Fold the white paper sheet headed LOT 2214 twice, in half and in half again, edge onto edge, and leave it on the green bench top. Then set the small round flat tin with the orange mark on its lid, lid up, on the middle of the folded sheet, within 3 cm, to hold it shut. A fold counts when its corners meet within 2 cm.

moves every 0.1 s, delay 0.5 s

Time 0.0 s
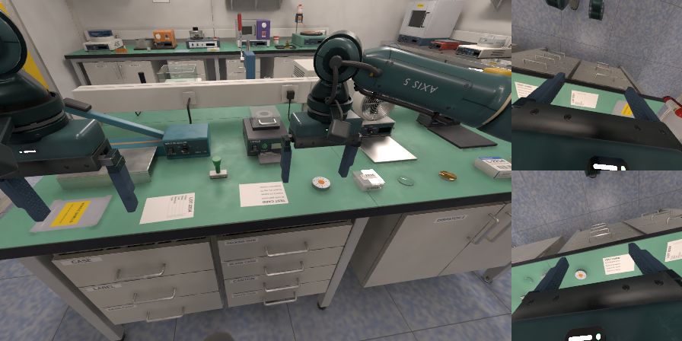C537 R528571338500600500401500486110e596531308 L439560307499600501401499485110e387494254 E492537

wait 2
L497500502501500499500
L493501505503499499500
L489501508505498498500
L485501510506498497500e491505487
L480502513508497496500e489506484
L475502515510497496500e486510481
L472503516511497495500e484514478
L469505517513496495500e483518476
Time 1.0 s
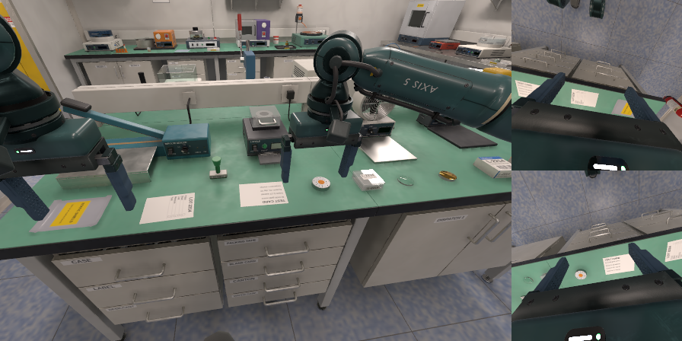C537 R528571338500600500401500486110e596531308 L436560309501600505401502484110e385496252 E492537

L467506517514496495500e482521475
L466508516515497495500e482525474
L465511515516498495500e482531473
L467514514516499495500e484535474
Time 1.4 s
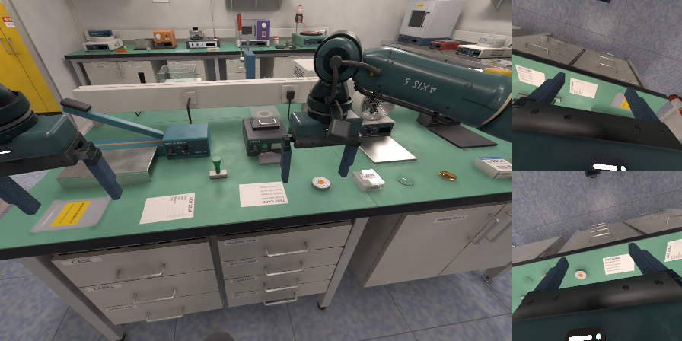C537 R528571338500600500401500486110e596531308 L427561314506598517402510481110e379500243 E492537

L471517514517500495500e486541476
L477520515518501496500e488545479
L483521518521501497500e491549482
L492515521524502500500e495547487
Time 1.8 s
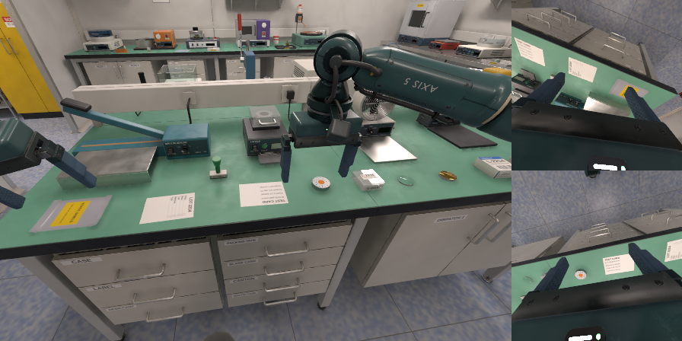C537 R528571338500600500401500486110e596531308 L412564322513592538405522480110e371512232 E492537

L501505522526504504500
Re501500500 L508494521526505507500e500531496
L514486517525506508500e501524498
L522481512525508507500e502520501
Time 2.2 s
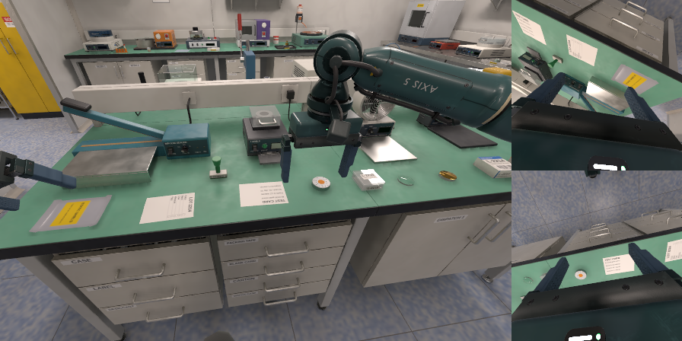C537 R528571338500600500401500486110e596531308 L401573328520577561406533488110e366531223 E492537

L528480507525511506500e502519500
L534479502524513506500e502520501
L538478498524514507500e502517503
L538480493523515510500
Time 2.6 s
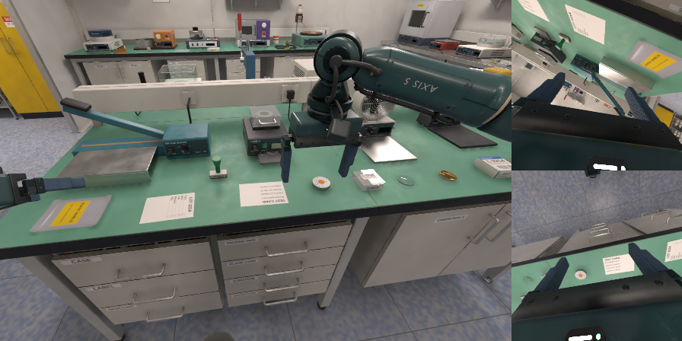C537 R528571338500600500401500486110e596531308 L402573337521550584404528508110e365546220 E492537

L535482491524516515500
L528486491525515520500
L519491492526513526500
L511497494527511532500e499499502
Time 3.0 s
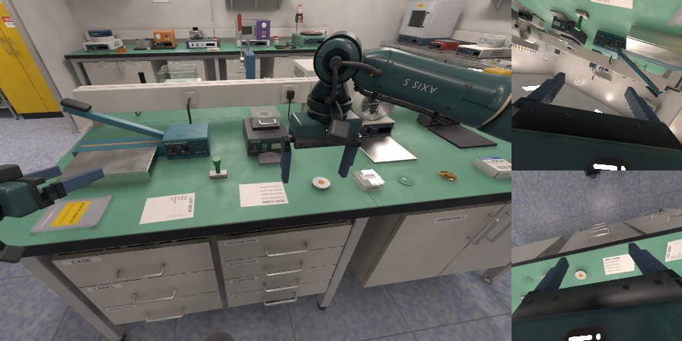C537 R528570338500600500401500486110e596531308 L416564340534519592406511532110e366554221 E492537

L505502495528509536500e500499503
L500507496526508534500e499496502
L498509497522507531500
L497510497519506528500
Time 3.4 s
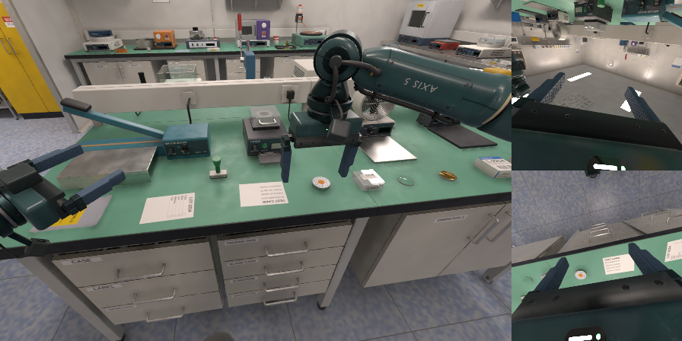C537 R528571338500600500401500486110e596531308 L430557336553498585418472551110e367557222 E492537

L496511497516505524500
L495510497513505519500
L496509498510504515500
L497507498507503511500
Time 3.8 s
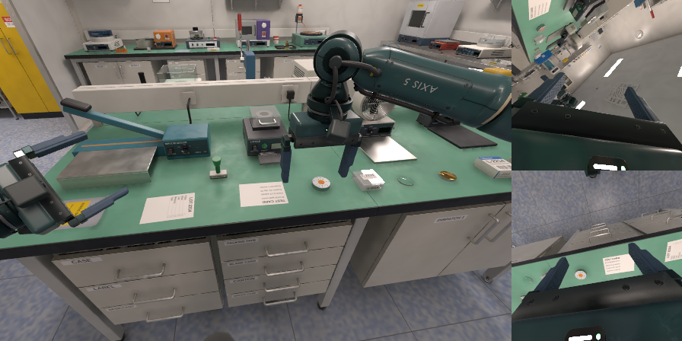C537 R528571338500600500401500486110e596531308 L432560333568498573460415535110e366556224 E492537

L498504499504502507500e499494501
L499502500502501504500e499495501
L500500500
hold
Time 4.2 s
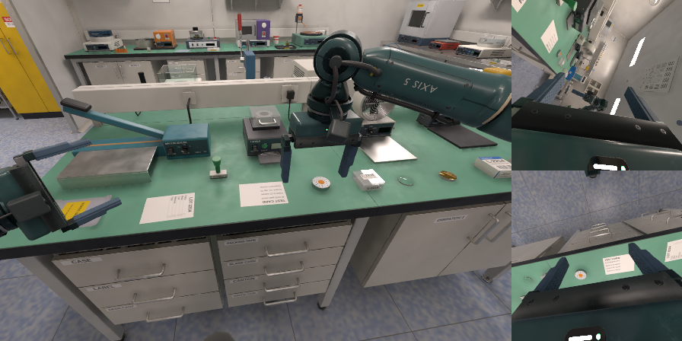C537 R528571338500600500401500486110e596531308 L430564332573504569489402519110e366555224 E492537

hold
hold
R500502500 L500502500
R500508500e500508500 L500509500e500509500
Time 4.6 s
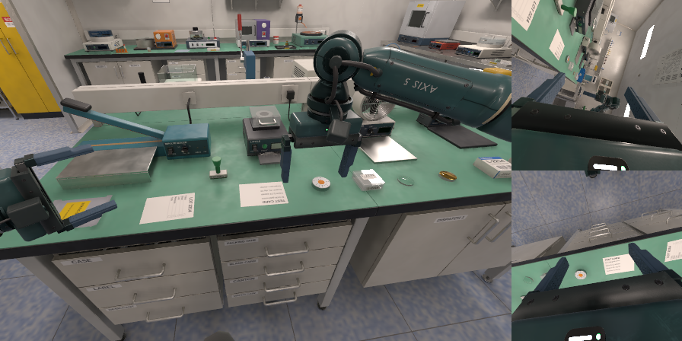C537 R528571338500600500401500486110e596531308 L429565332574508567499401513110e366554224 E492537

R500517500e500517500 L500517500e500518500
R500524500e500523500 L500523500e500523500
R500526500e501524500 L500526500e500524500
R500526500e501524500 L500526500e501525500
R500520500e500520500 L500520500e500520500
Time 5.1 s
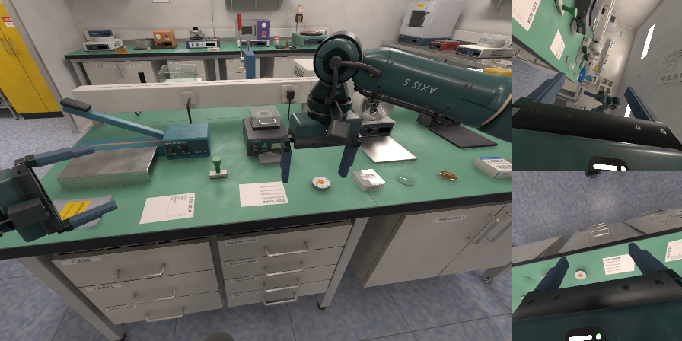C537 R528571338500600500401500486110e596530308 L429566332574508567499401513110e366553224 E492537

R500517500e500519500 L500518500e500518500
R500514500e500517500 L500514500e500516500
R500508500e499511500 L500508500e499511500
Le499502500
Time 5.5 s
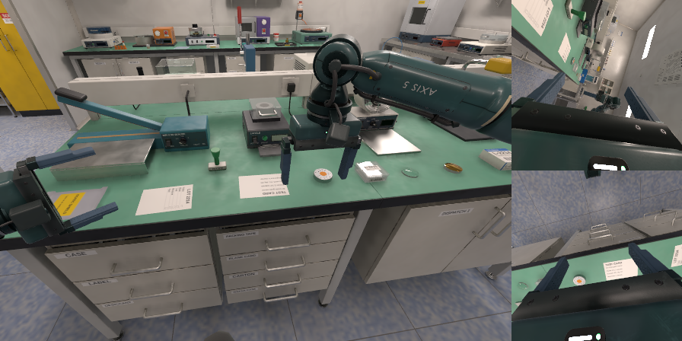C537 R528573338500600499401500486110e596531308 L429567332574508567499401513110e366554224 E492537

hold
hold
R500502500
R500501500500501501460 L500501501500500500460
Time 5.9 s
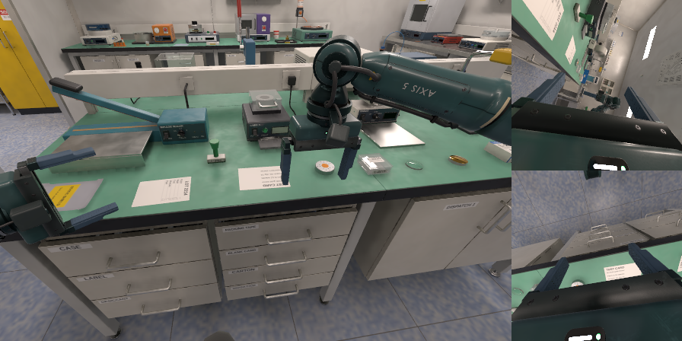C537 R528571338500600500401500486110e596531308 L429565332574508567499401513110e366554224 E492537

R496502501501506507460 L499502503502504503460
R491504503501513516460 L497505507504509508460
R488506504500520522460 L496508513505514514460
R486506504498523525460 L496511516507518518460
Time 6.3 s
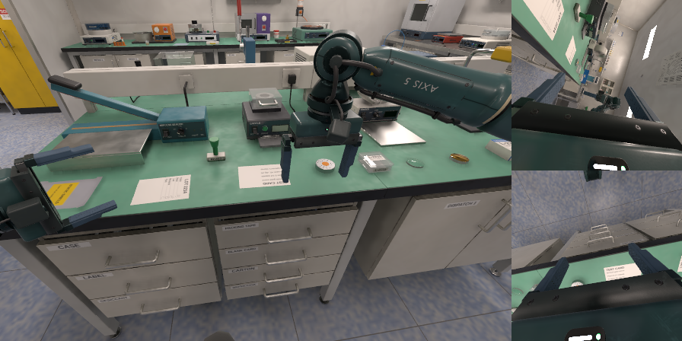C537 R528571338500600500401500486110e596531308 L429565332574508567499401513110e366554224 E492537

R484507504495525528463 L495512518508520519460
R483507504492527530500 L495513518508520519460
R482507505488529531500 L495512517508520520460
R481508505484530532500 L495512517508520520463
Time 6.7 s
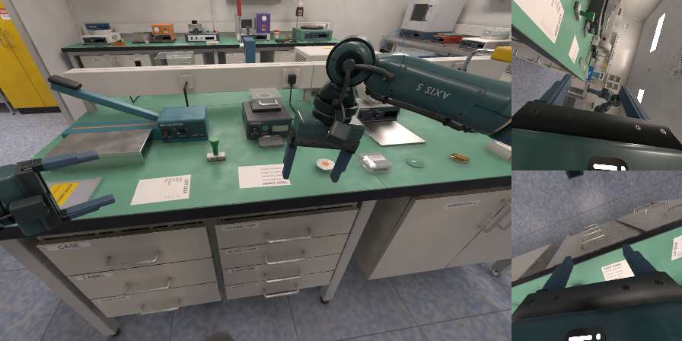C537 R525572339479598502402479504082e602535305 L428567335581514558512401507078e367559230 E492537

R479508505481531533500 L495512518508520520500
R479508506478531535500e513518481 L495513518508520520500
R478508505475530536500e508516486 L495513518508520520500
R478509505473529535500 L495512517508520519500
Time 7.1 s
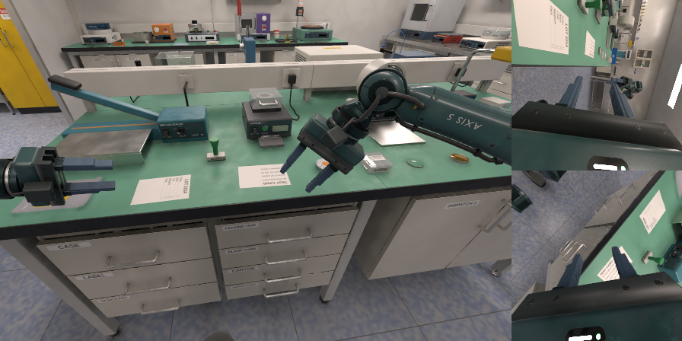C537 R517575341441580508431444546046e612545296 L426573343588534534540409487042e372565250 E492537

R483507505477523528500 L496509514506516515500
R488504503484514519500 L497506509504510511500
R490503502488510515500 L498506506503507508500
R491503502489509513500 L498505506503507507500
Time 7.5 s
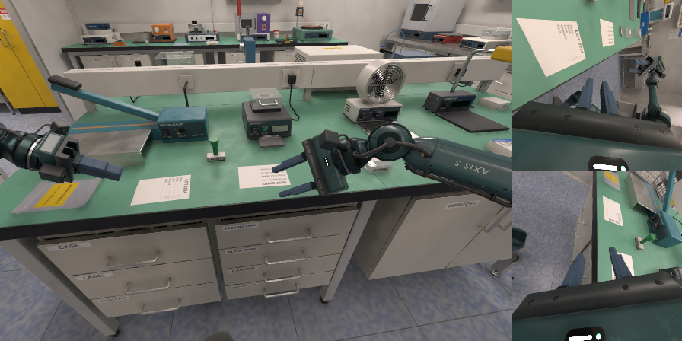C537 R508578343414546521492447585045e617553288 L424578351581557512557427462014e382561270 E492537

R491503501489509513500 L498505507503507507500
R488502502486512518500 L498506509504509509500
R483505504477518527500 L497509513506514514500
R480508506471521533500 L496512517508518518500
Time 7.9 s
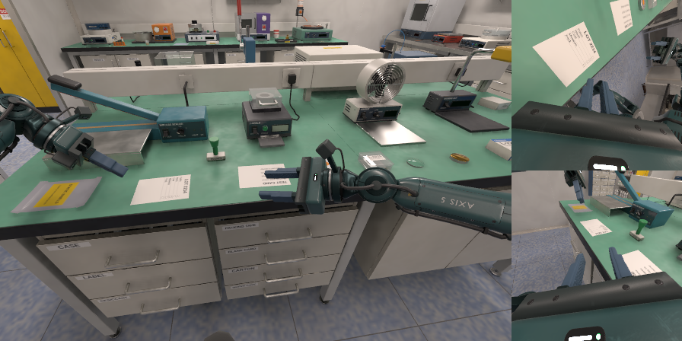C537 R502581345409523536532480593045e617558288 L422581356570571501560442445014e389556281 E492537

R480509506470522536500 L496513519508520520500
R479508506471523537500e465543513 L495513519508521520500
R480508506473522535500 L495513518509521520500
R481507506476521533500 L495513518509520520500
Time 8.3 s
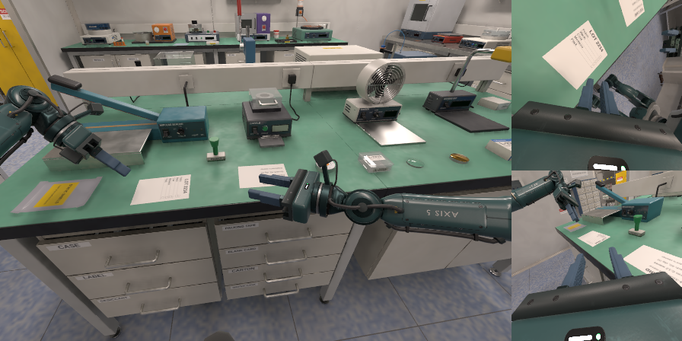C537 R497582346413508548549513586045e612556294 L421584360559581496558454433014e396551288 E492537

R482507505478522532500 L495513518509520520500
R484506505481521529500 L495511517508518518500
R485506504485520525500e448533495 L496508513506514513500
R486506503489520521500 L498505508504509509500
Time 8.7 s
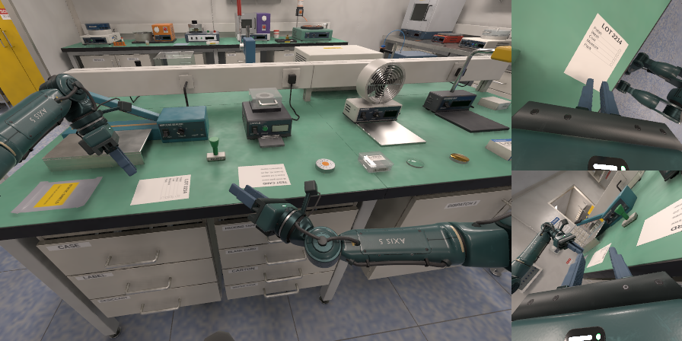C537 R487587348434494574548573549045e597574299 L419590367531595493544479412014e411544297 E492537

R487505503491520518500 L499503504
R490504502494516513500
R495502501497508507500 L500500500500500500500
hold
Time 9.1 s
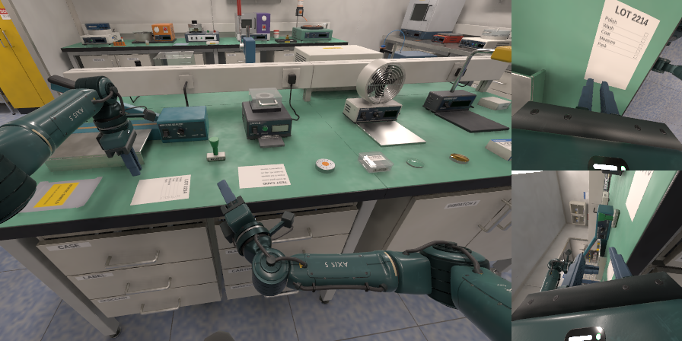C537 R480589350464496593519598512045e575592298 L417594374504600499521498402014e418542300 E492537

hold
hold
R498504499 L498504498
R497510499 L496509495
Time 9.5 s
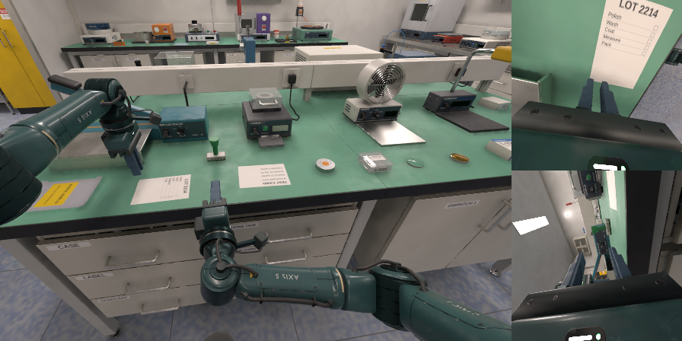C537 R476591351486500599500600500045e558599294 L416594375500600500518500402014e419543300 E492537

R495515499 L494514493
R494518498 L494516492
R495520497 L496514495
R495520498 L499512498
R496515498 L500512499
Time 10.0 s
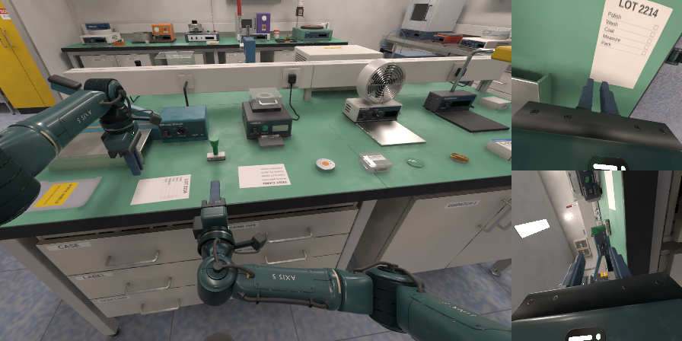C537 R475592351486500599500600500045e558600294 L416596375500600500518500402014e416544299 E492537

R497510498e496500500 L501512498
R498505500 L506507488
L511507477
L515507469499501500500
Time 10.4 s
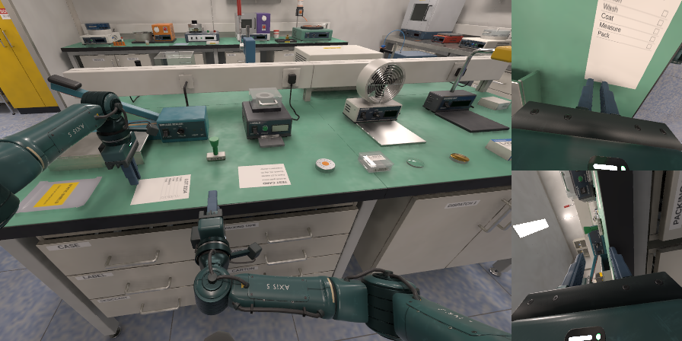C537 R473600350486500599500600500045e556602291 L414602372500600500518500402014e411548297 E492537

R500500500 L519507467
L521507471
L521507476499501500500
L521507483
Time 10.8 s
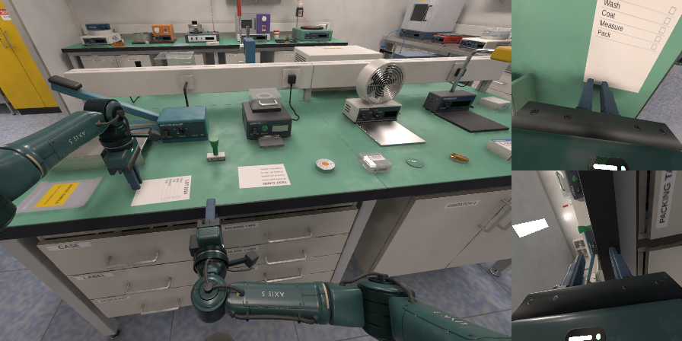C537 R472604350486500599500600500045e554602291 L415604369500600501517501402013e404550293 E492537

L520507489499501499500
L519507495
L517507498499501500500
L515507500
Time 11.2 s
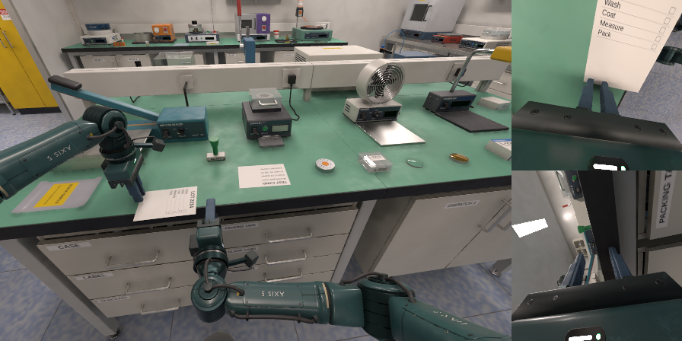C537 R472604350486500599500600500045e555602291 L424604357500600501517501401013e395553287 E492537

L512507501
hold
L503507500
hold
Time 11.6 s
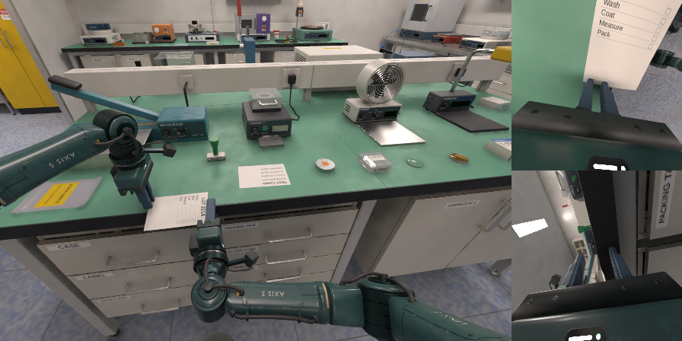C537 R472604350486500599500600500045e555602291 L432604354500600501515501401014e396553288 E492537

hold
hold
hold
R500501501
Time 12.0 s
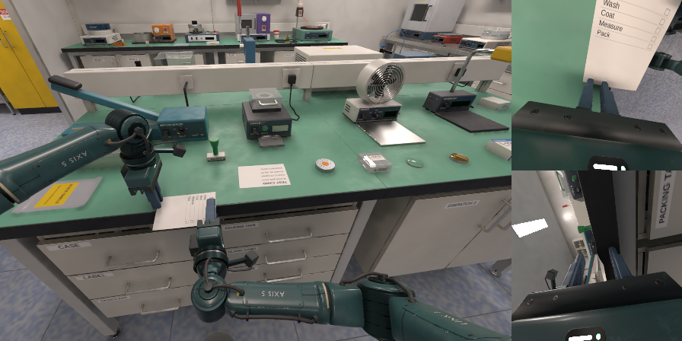C537 R472604350486500599500600500045e555602291 L436604354500600501515501401014e398553289 E492537

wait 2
R500501501500500500460
R500501501500500500460
R499501501500500499460
R499501501500500499465
hold
R500500500
hold
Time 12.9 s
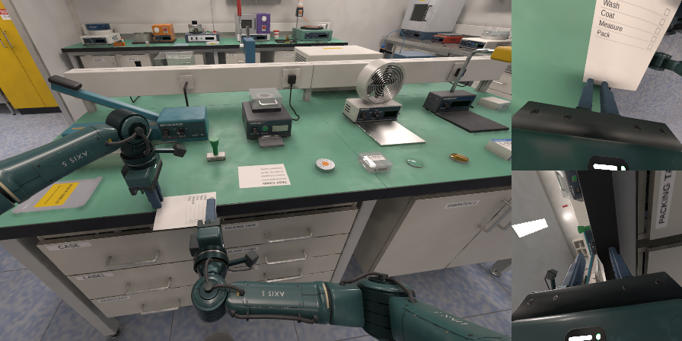C537 R472604350486500599500600500035e555602291 L436604354500600501515501401014e398553289 E492537

hold
R500500501500500499500
R499496500501500492500
R498490499502500483500
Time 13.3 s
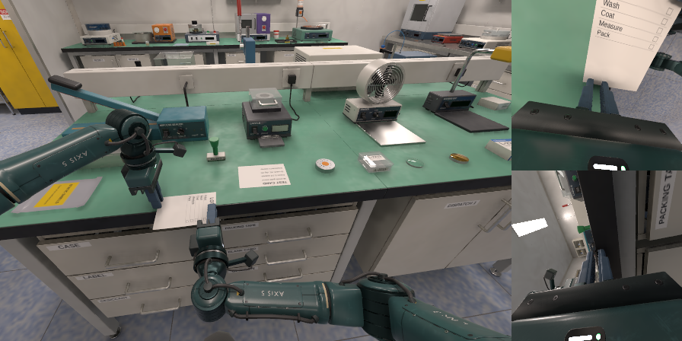C537 R472604350486500599500600500002e555602291 L436604354500600501515501401014e398553289 E492537

R496484499504500472500
R493480500506500464500
R490479499507500459500e490480519
R487480499506500458500e487478520
